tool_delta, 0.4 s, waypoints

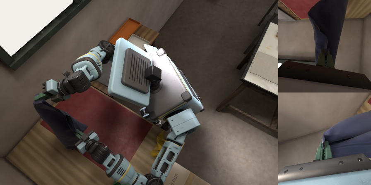R -431 749 334, -92 34 -21, 33 94 8, 3. L -336 1027 257, -72 35 59, -67 -18 -72, 3. Base. Camera 1364, 0 90 44, 100 0 0

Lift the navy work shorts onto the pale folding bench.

R543512493498497499497 L466546428468517538498 B500500500
